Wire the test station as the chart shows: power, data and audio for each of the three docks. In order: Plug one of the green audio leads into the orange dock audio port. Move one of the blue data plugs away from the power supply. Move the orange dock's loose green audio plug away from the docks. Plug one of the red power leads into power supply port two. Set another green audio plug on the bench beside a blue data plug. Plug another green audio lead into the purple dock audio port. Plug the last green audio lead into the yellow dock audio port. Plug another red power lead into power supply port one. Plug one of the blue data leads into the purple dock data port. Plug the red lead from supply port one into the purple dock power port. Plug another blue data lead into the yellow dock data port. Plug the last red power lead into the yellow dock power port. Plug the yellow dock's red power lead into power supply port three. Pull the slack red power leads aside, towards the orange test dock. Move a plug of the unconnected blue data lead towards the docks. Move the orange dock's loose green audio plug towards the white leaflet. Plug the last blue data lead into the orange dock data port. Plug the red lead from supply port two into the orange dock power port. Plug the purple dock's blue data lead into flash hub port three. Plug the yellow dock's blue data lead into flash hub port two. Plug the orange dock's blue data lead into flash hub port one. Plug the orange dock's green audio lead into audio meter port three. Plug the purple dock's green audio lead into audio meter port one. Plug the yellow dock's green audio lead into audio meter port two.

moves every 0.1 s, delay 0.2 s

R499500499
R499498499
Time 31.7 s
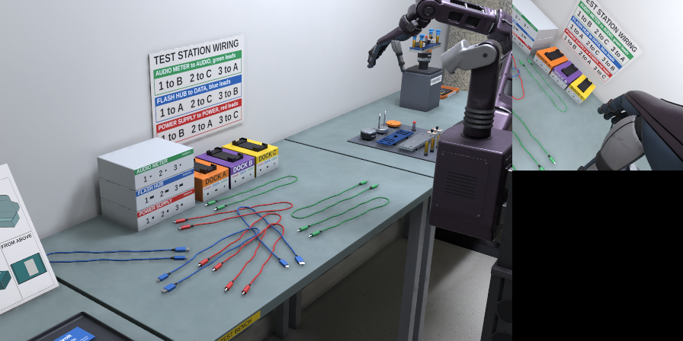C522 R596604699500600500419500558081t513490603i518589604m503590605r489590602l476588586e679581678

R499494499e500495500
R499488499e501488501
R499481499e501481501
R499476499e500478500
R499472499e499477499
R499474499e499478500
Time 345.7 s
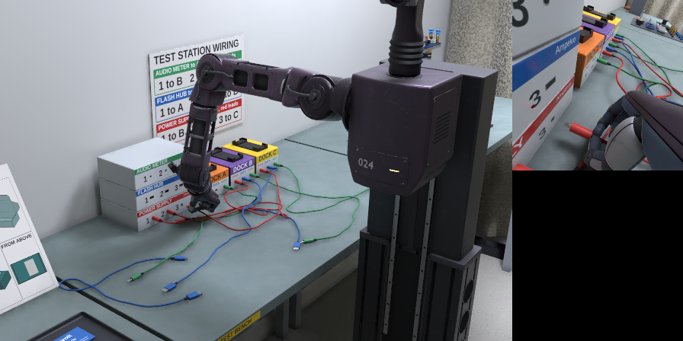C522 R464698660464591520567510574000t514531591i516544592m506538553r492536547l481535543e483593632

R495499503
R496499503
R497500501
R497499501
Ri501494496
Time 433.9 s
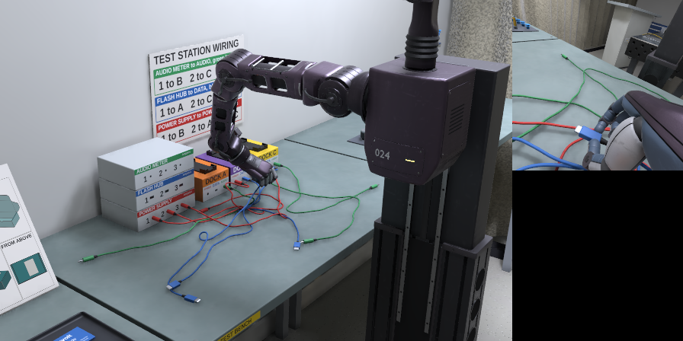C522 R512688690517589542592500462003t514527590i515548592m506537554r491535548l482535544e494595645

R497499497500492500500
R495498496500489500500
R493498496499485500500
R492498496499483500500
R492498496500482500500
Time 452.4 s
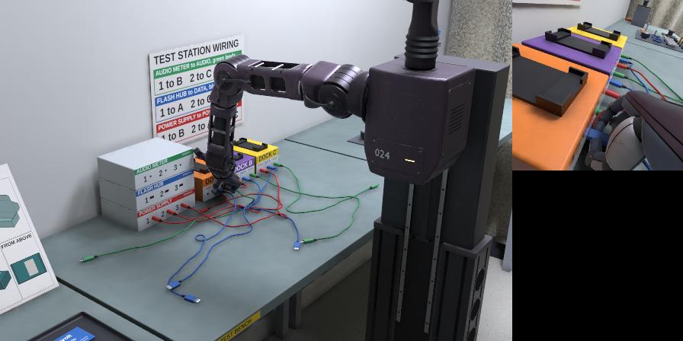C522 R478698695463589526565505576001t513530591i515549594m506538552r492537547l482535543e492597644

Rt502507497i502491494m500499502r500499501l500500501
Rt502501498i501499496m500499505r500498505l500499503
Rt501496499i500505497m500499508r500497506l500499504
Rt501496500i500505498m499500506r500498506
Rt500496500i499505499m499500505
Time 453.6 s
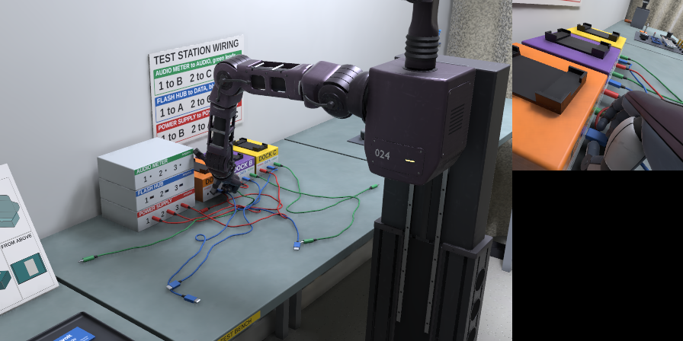C522 R478698695464590526566504575008t515525590i515554592m505537562r492533556l482533549e492597644

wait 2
R502496498
R503491497
R507483494
R510476491
R514472487
R516472486
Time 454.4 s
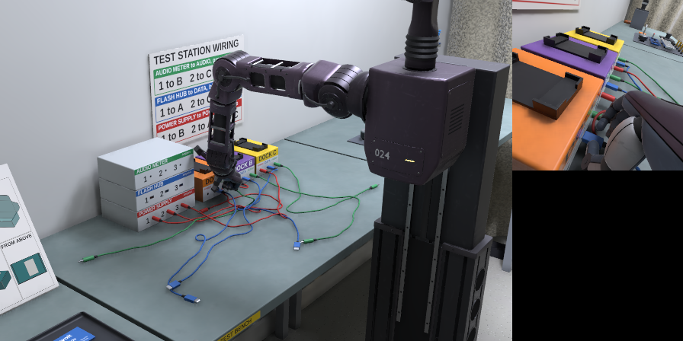C522 R479695694464590527566504575008t515525591i515554592m505537562r492533556l482533550e492593643

R514477489
R509485492
R505492496
hold
hold
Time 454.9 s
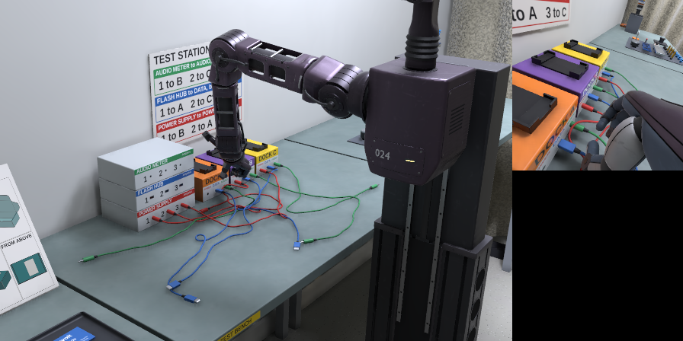C522 R485683689464590527565504576008t515525591i515554592m505537562r492533556l482533550e490581639

hold
hold
R503501497498499499500
R506502495496498496500
R510503492493497493500
R513504488490495491500e501496500
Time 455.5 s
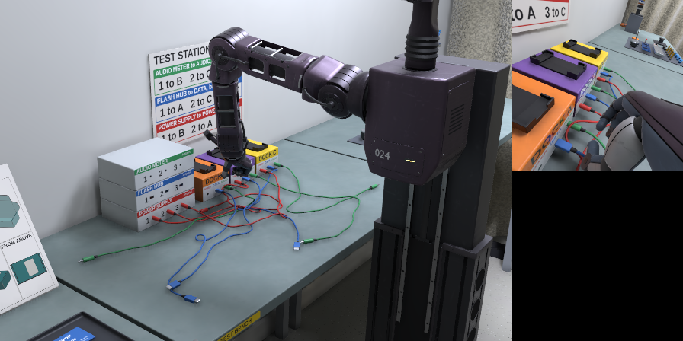C522 R486683688465590526565504576008t515525591i515554592m505537562r492533556l482533550e490580638

R515504484486493490500e503494502
R516504481483491490500e503494502
R516503478481489490500e502493500
R515501474479486492500e501492498
R512498472478484496500e502492499
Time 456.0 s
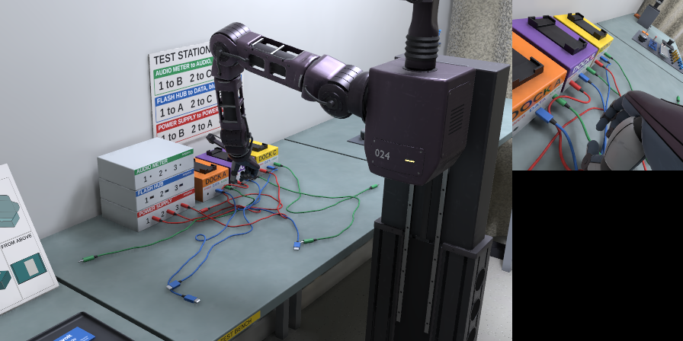C522 R493685680479598500557512581008t515525591i515554592m505537562r492533556l482533550e491577638

R508495471477481500500e502491499
R504492472479479504500e502490498
R499488475482477509500
R494484479486475513500
R489481483490474517500
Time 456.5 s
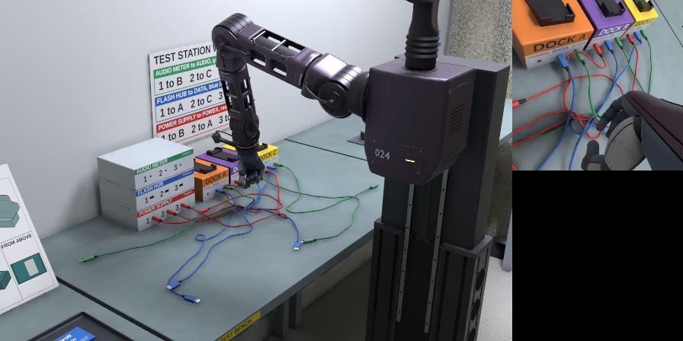C522 R497683665488590459530543585008t515525591i515554592m505537562r492533556l482533550e492572638

R486478489495474520500
R485476495501475522500
R484473500506476523500
R485473504511478522500
R487473508514481520500e505491501
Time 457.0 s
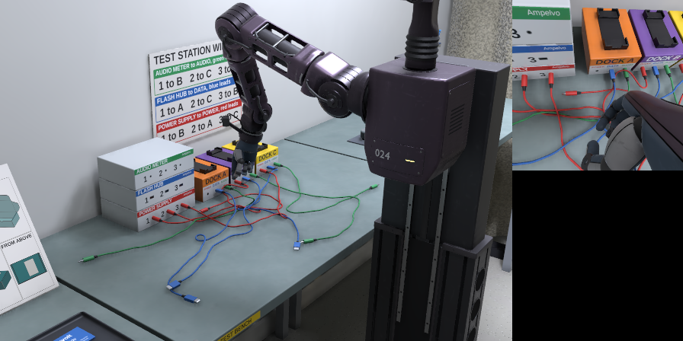C522 R490672660483581444475551582008t515525591i515554592m505537562r492533556l482533550e494566637

R489474510516483518500e506492502
R492477510516486515500e505494502
R493479510516489513500e503495501
R495483509514492510500e503496501
R498488506511494506500
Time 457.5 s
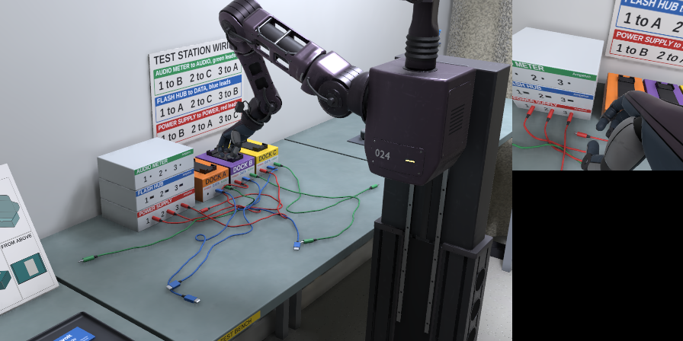C522 R484659665472587460439516577008t515525591i515554592m505537562r492533556l482533550e496562637

R499492503507496504500
hold
R500499499
hold
hold
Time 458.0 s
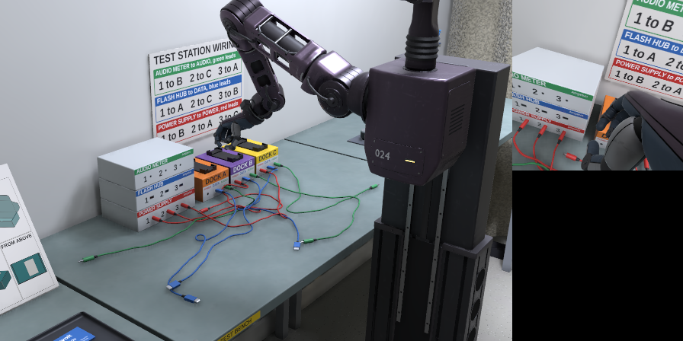C522 R482655668467589469432500574008t515525591i515554592m505537562r492533556l482533550e497560637

R499504499
R498509500
R496517502
R494525504t500499500
R492534506
R490541508
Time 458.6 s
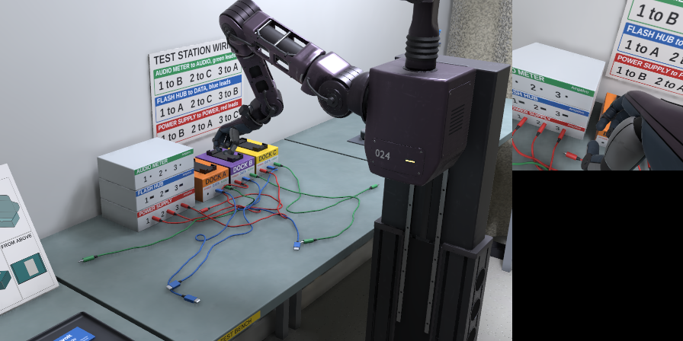C522 R481658669467589469432500574008t515525591i515554592m505537562r492533556l482533550e497564638

R490545508
R491544506
R493542505
R495538503
R497530501
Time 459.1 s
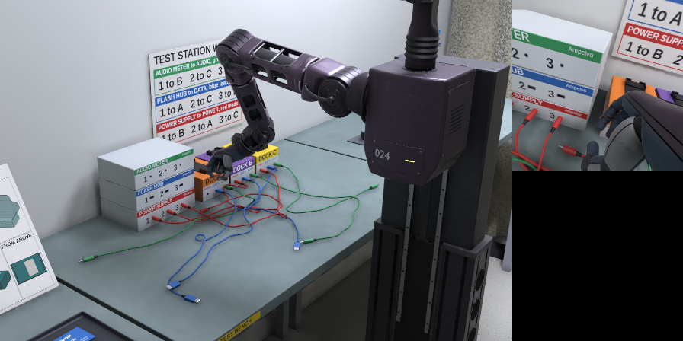C522 R476681673467589469432501573009t515524591i515554592m505537562r492533556l482533550e494583645

R498523500
R499515500
R500510499
R501504499
R501501499
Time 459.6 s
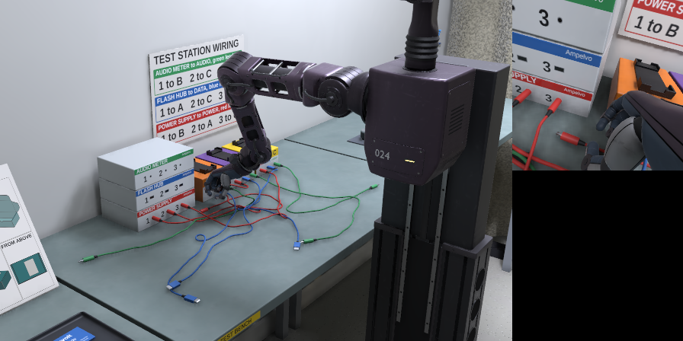C522 R475694674467589469432500574009t515524591i515554592m505537562r492533556l482533550e495597647

hold
hold
R498502498
R495505496
R492510495
R490513495
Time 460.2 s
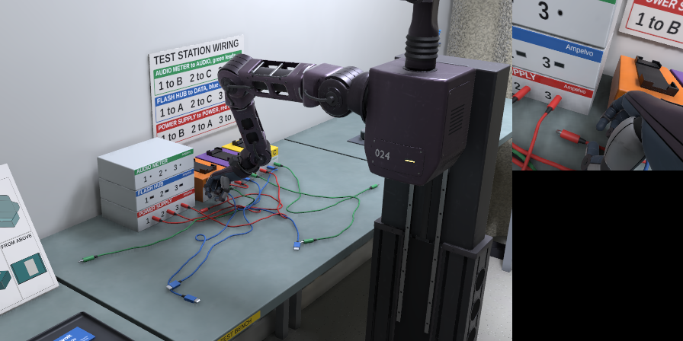C522 R474696674467589469432500574009t515524591i515554592m505537562r492533556l482533550e495598647

R493514496
R496512497
R499509498
R500505498
hold
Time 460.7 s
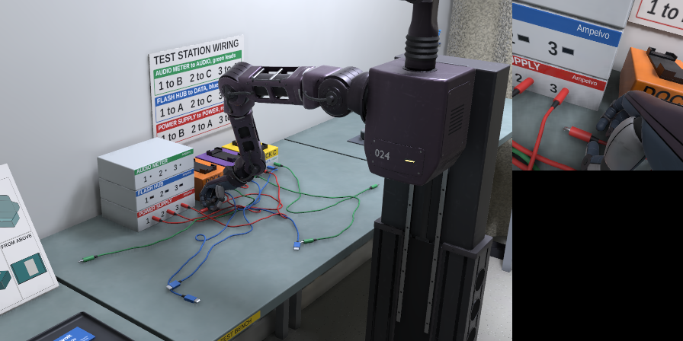C522 R471702673467589469432500574009t515524591i515554592m505537562r492533556l482533550e495603647

hold
R500501499
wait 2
Rt499505500i500495500
Rt500505500
Ri501495500
R501500498i501495500
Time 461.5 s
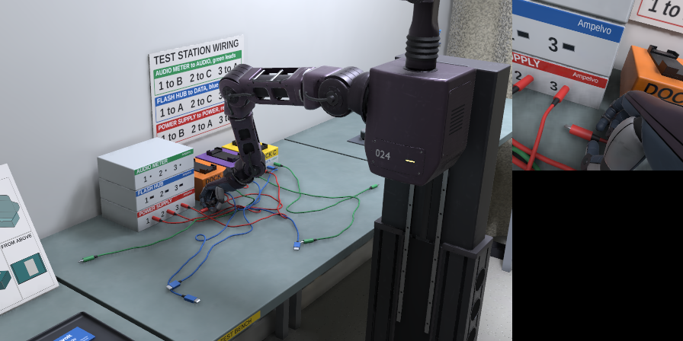C522 R471703673467589469432500574006t515526591i515552592m505537562r492533556l482533550e495605646

R501500498i501495500
Rt499496500i500495500
Ri500495500
Rt500501499i500498499
Rt501506498i501497497m500500498r500500498l500500498
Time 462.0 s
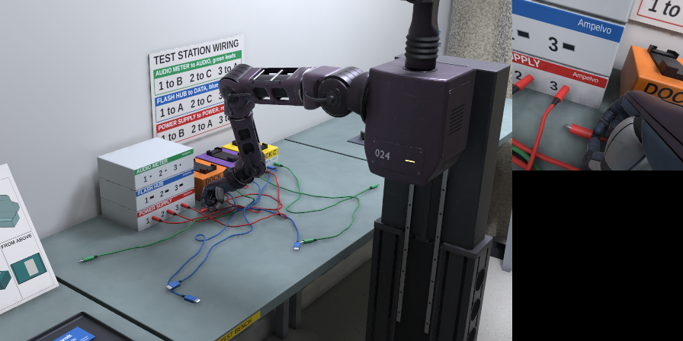C522 R471703673467589469432500574001t515528590i516546592m505537562r492533556l482533550e495604646

Rt501507498i501497497m500500497
Rr500500497l501500498
Rt500502500i500499500m500500497l501500498
Rr500500498
R500499499m500500498r500501498l500500498
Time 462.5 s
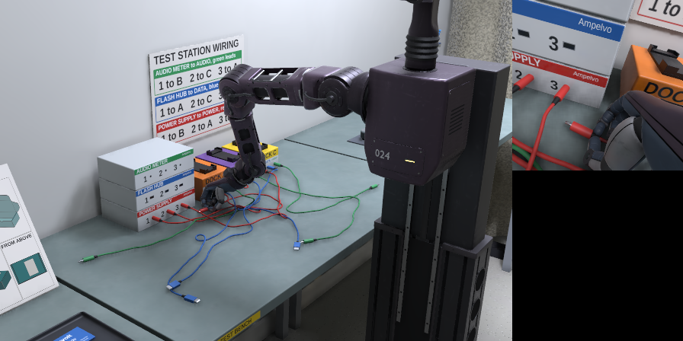C522 R471703673467589469432500574000t515530590i516544591m505537559r492533553l482533548e495605646

Rt500503499i500498499l500501499
R500499499t500504499i500497499
R500497499t500505498i500496498m500500499r500501499l500501499
R500495499m500500498r500501498
R500488499i501495498l500500498
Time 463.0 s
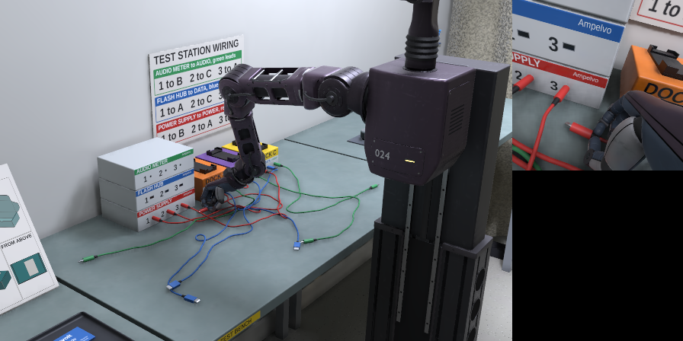C522 R471703673467589469432500574000t515530590i516545592m505537557r492534551l482534546e495604646

R501481499m500500498r499500498l500500498
R501473498t501505498r499501498
R500470498
R500474499
R500483499m500501499l500501500
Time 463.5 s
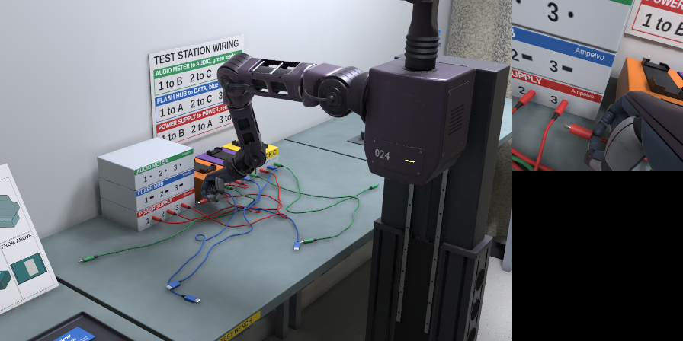C522 R471694673467589469432500574000t515530590i516544592m505537554r491535548l482534544e495597646

R500491499
hold
hold
R501500499
hold
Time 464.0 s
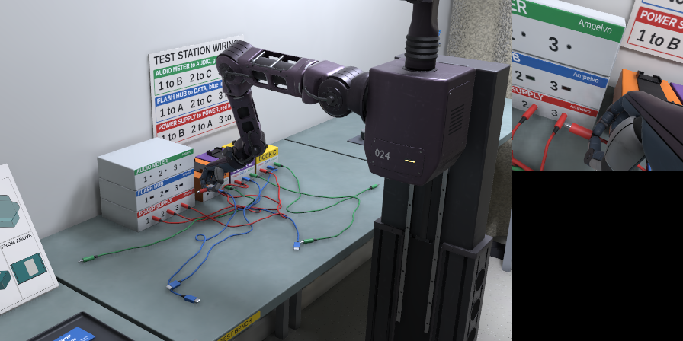C522 R471688673467589469432500574000t515530590i516544592m505538553r491536548l482535543e494590646

hold
R501499499500502500500
R502499499500504500500
R504499498500507500500
R505499498501510499500
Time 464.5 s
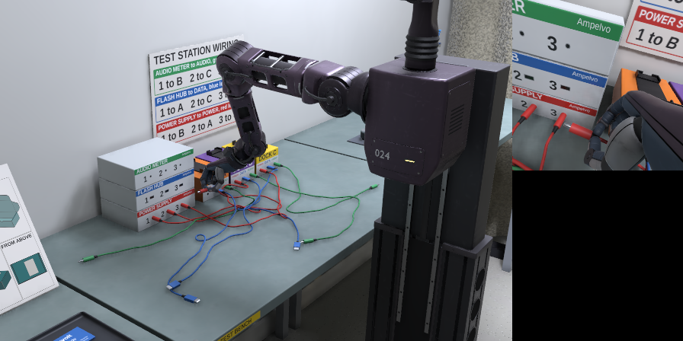C522 R471688673466589470434500575000t515530590i516544592m505538553r491536548l482535543e494590646

R507499498501514499500
R508498499500517499500
R509498499500518499500
R509499499500519499500
R509499498500519499500
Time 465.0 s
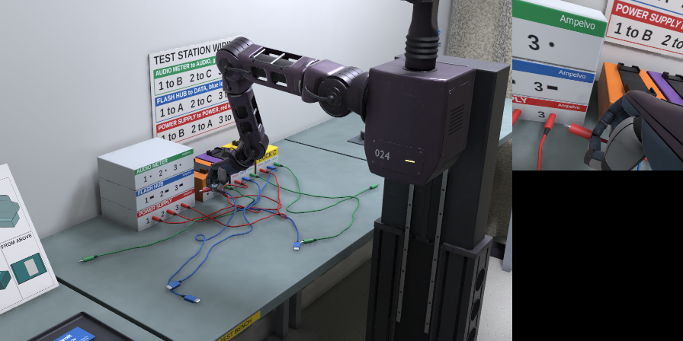C522 R474688673461590478452501588000t515530590i516544592m505538553r491536548l482535543e494587645

R509498498500519499500
R509498498500519499500
R509499499500519499500
R509499499500519499500
R508499499500519499500
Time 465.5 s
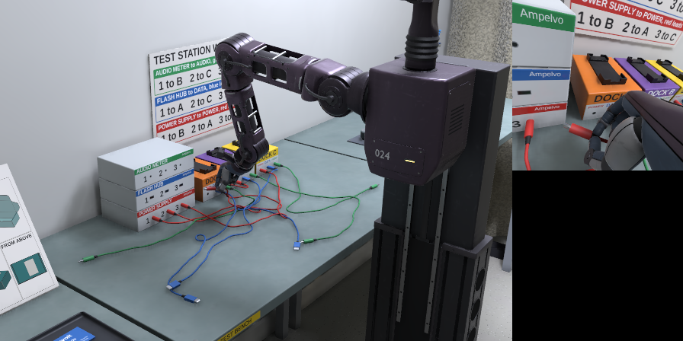C522 R478687673458590492485502599000t515530590i516544592m505538553r491536548l482535543e494584644

R508498499500518499500
R509498499500518499500
R509499498499519499500
R509499498499519499500
R508498499500519499500
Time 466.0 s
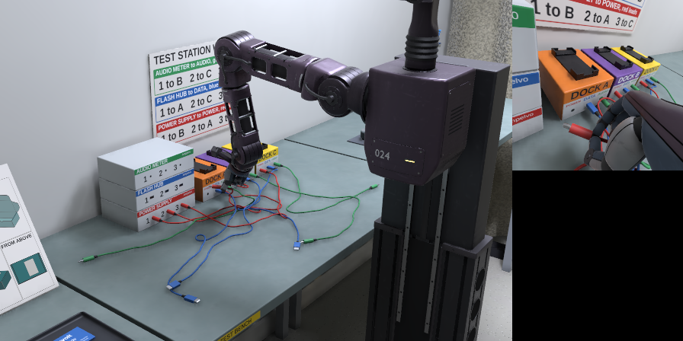C522 R483687674459591506518502598000t515530590i516544592m505538553r491536548l482535543e493582643

R508498499500519499500
R508498499499519499500e502498502
R508499499499519499500
R507501500499517500500
R505503500499516500500
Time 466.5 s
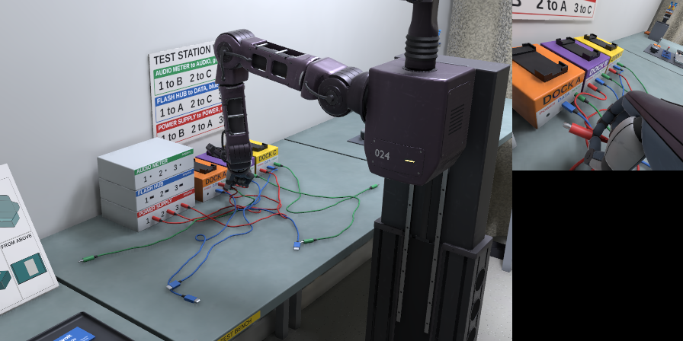C522 R487686674464592517550503587000t515530590i516544592m505538553r491536548l482535543e493581643

R501507503500513499500
R498511504500509499500
R494516506500505500500
R491519508500503500500
R491519508
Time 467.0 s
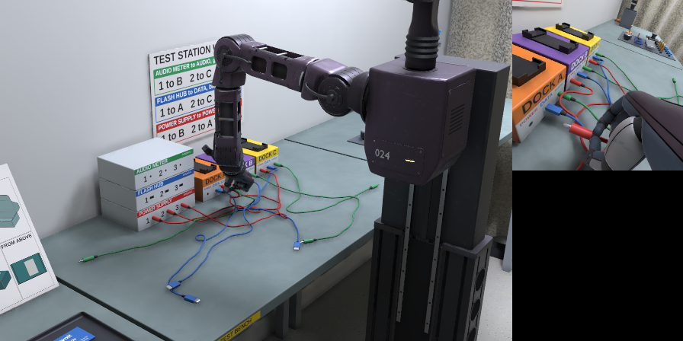C522 R488690676469592524568503573000t515530590i516544592m505538553r491536548l482535543e493584643

R493515506
R495511504
R496507502
hold
R500500500
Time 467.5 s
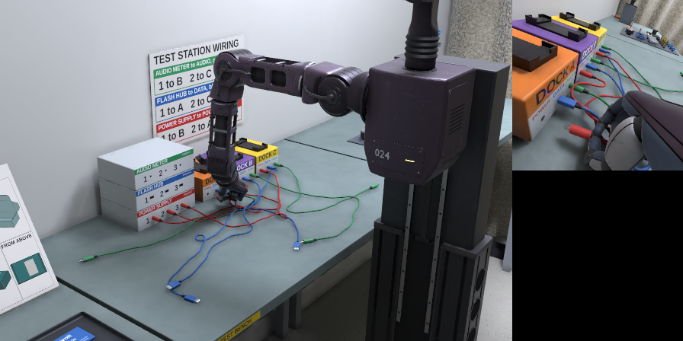C522 R484698679470592525570503572000t515530591i516544592m505538553r491536548l482535543e493593644

hold
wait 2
R498500500502499502500
R496500502504499505500
R494500504506499507500
R493500506507499507500
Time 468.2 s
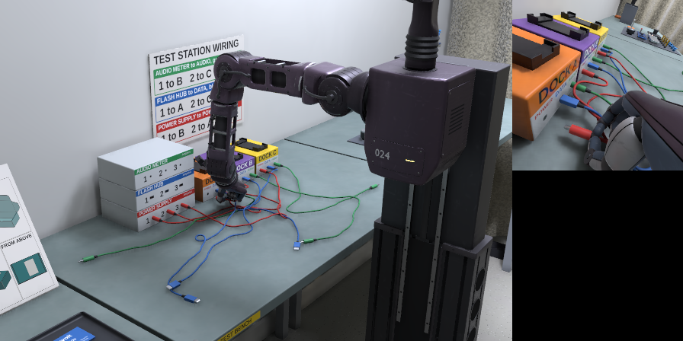C522 R483699680469592525569503572000t515530591i516544592m505538553r491536548l482535543e493594644

R492500505505498505500
R493499504503499503500
R495499504
R496499503
R497499502
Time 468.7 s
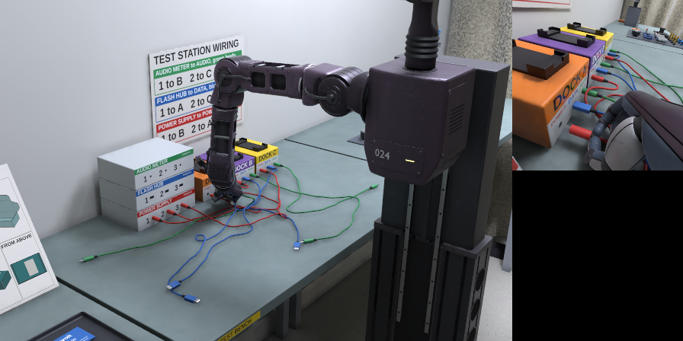C522 R479699683460586532567503574000t515530591i516544592m505538553r491536548l482535543e493597644

R497499501t501506497i501495497
Rt501507497i501494496
Rt501508496i501493496r500500499
Rt501509496i501492495l500500499
Rt502510495i502491495
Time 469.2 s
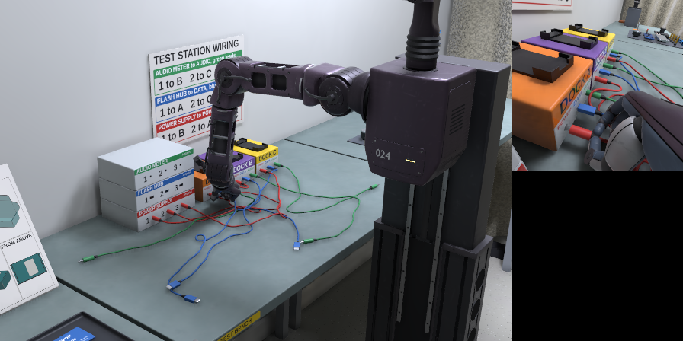C522 R478699684460586533568503574000t514530590i516544592m505538553r491536548l482535543e493597644

Rt502511495i502490494m500500499
Rt501511494
Ri502490494
Rt503515492i503487491
Rt503516490i503485489
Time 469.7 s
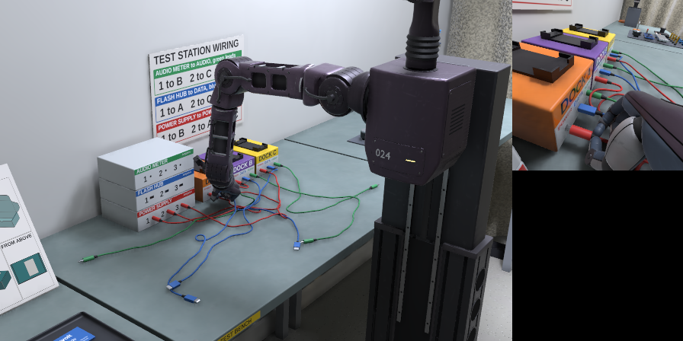C522 R477699684460586533568503574000t514531591i516544592m505538553r491536547l481535542e493598644

R498499500
R497499501
R496499502i503485489
R494499503
R492499504
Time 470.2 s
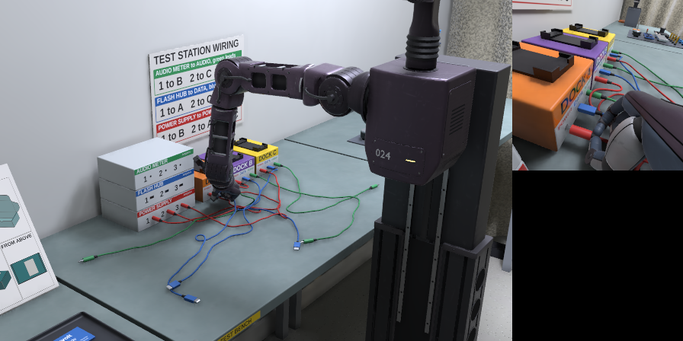C522 R477699684460586533568503574000t514531591i516544592m505538552r491536547l481535542e493598644

R491499504t503516490
R491498504
R491499504
R491499503
hold
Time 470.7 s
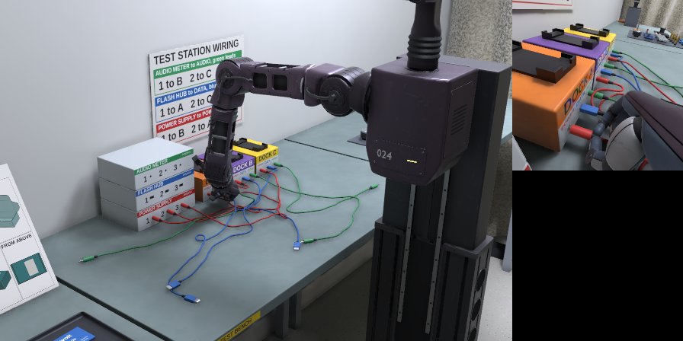C522 R477699685460586533568503573000t514531590i516544592m505538552r491536547l481535542e493598644

hold
R495498501
R496498500t503514492i503486491
R499498499t503513493i503488492
R501498498t502512494i502489493
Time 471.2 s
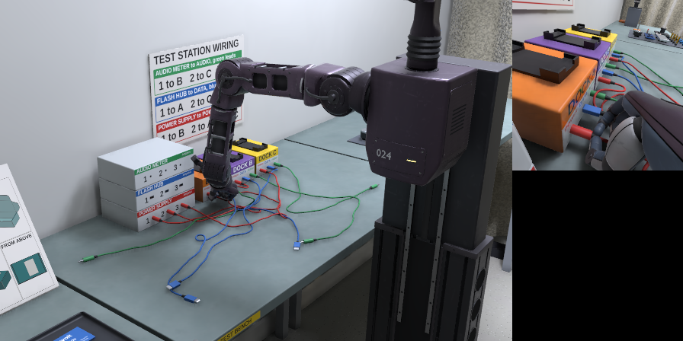C522 R476699685460586533568503573000t514531590i516544592m505538552r491536547l481535542e493598644

R502499498t502511494
R503499497i502490494
Rt502510494
hold
Rt502510495
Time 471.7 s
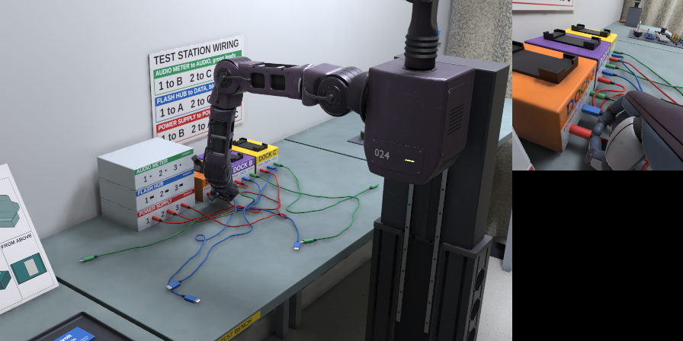C522 R476699685460586533568503574000t514531591i516544592m505538552r491536547l481535542e493598644

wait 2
Rt501508495i501492495m500500501l500500501
Rt501503497i500499497m500499504r500500501l501499503
Rt500497499i498506499m500498507r500499505l501498506
Rt499495500i496508499m500499506r500498508l500499503
Rt499494500i498509500m500500505
R501499499i499505500m500500502l500500501
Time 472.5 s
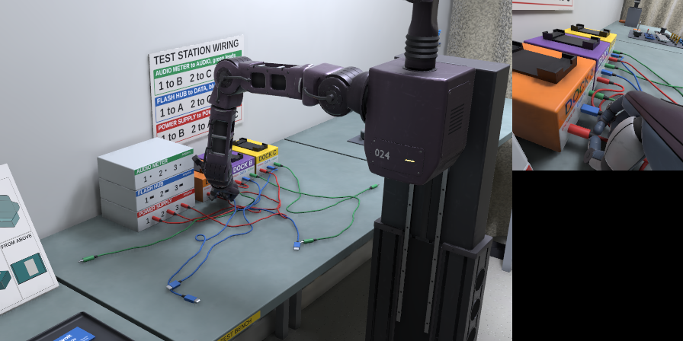C522 R477699685460586533568503574000t515530590i516547591m505536558r491535550l482533546e493597644

Rt500499500i500501500m500500502
Rm500500502
Rl500500501
Rl500500501
hold
Rl501500501
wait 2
R501496498
R503491497l500499501
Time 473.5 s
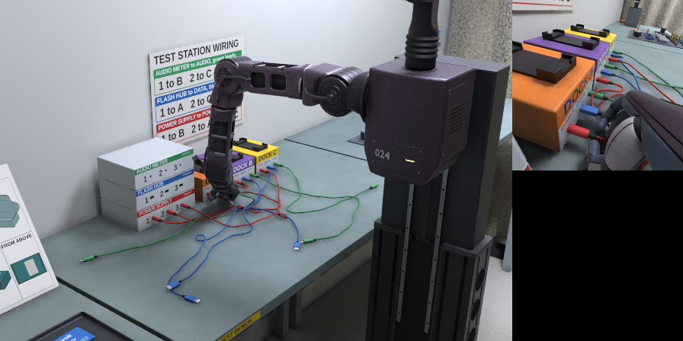C522 R477699685460586533567503574007t514526590i515553592m505536562r491534555l482533549e493597644

R507483494
R511476491
R514472488
R516472487
R513477489
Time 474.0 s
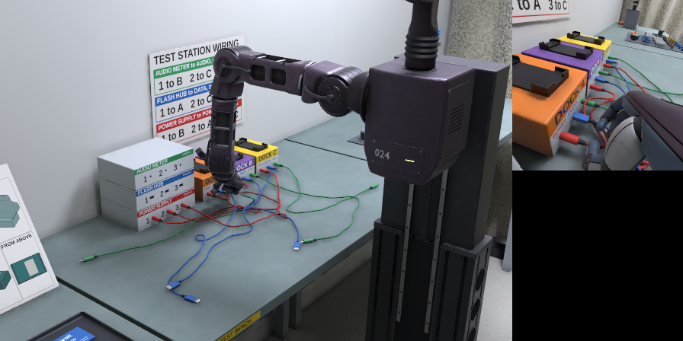C522 R480691682460586533567503574006t514526590i515553592m505536562r491534555l482532550e492591644

R509485492
R504493496
hold
R501499499
hold
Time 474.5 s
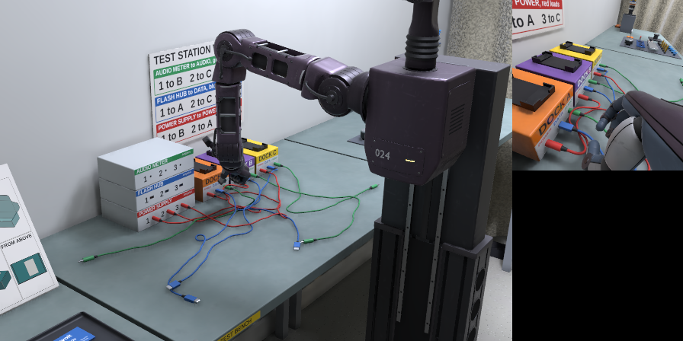C522 R484683678460586533567503574006t514526590i515553592m505536562r491534555l482532550e493580642

hold
B503501504
B510505515
B519512530
B529518545
B536522557
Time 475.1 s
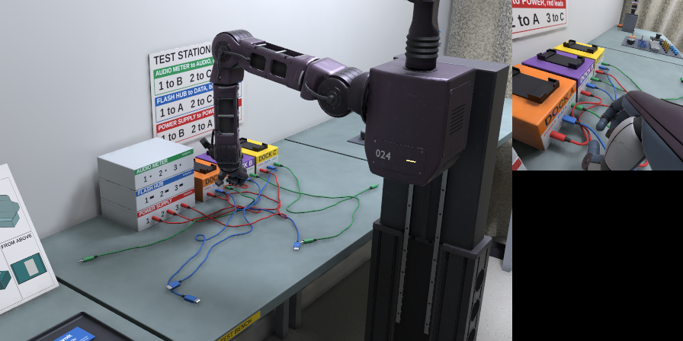C522 R483683675459586532566504575006t514526590i515553592m505536562r491534555l482532550e491580639

B541526565
B544528570
B544528570
B540525565
B535522557
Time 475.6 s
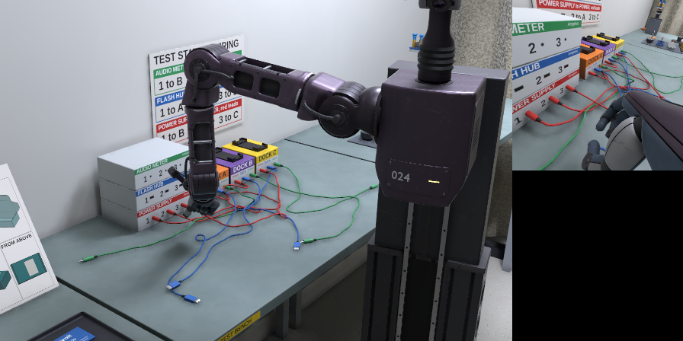C522 R462683618453586521546503589006t514526590i515553592m505536562r491534555l482532550e480580592

R501500501 B528517544
B520512530
B509505514
hold
hold
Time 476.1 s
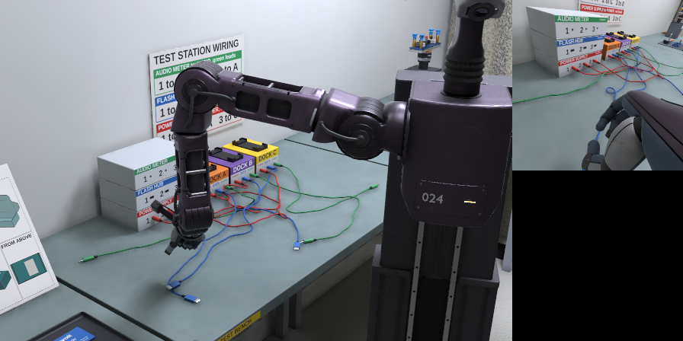C522 R457683576450586513530503595006t514526590i515553592m505536562r491534555l482532550e479580549

hold
hold
hold
hold
hold
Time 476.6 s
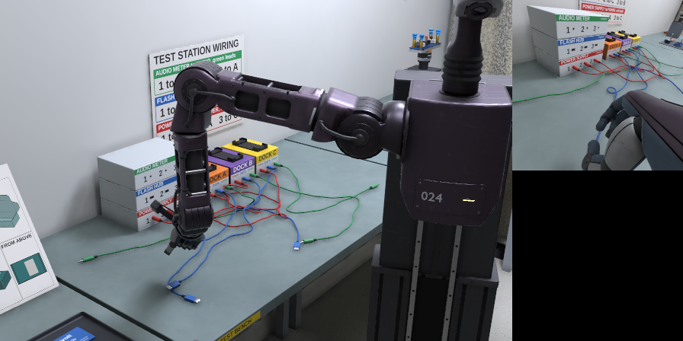C522 R456683577450586513530503595006t514526590i515553592m505536562r491534555l482532550e479580548

R501500500500498500500t500499500i500501500
R502500499500496500500t500497500i499503500
R503500499500493500500
R503499499500490499500t500496500i500503500
R503500499501486499500i500502500
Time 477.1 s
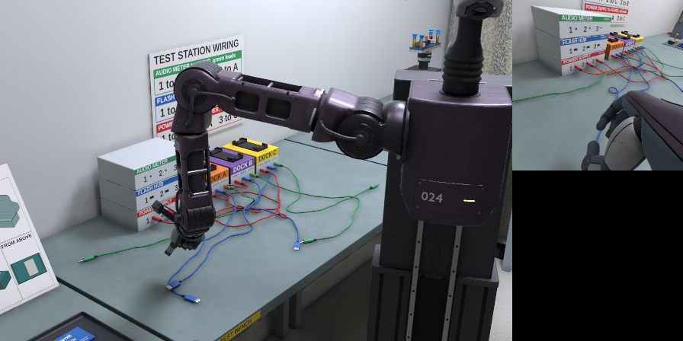C522 R457683577450586511527503596009t514524590i515555592m505536562r491534555l482532550e479580548

R503500499501483499500i500502500
R504501499500482499500
R504500499500482499500
R504501498501481499500
R504500498501481499500
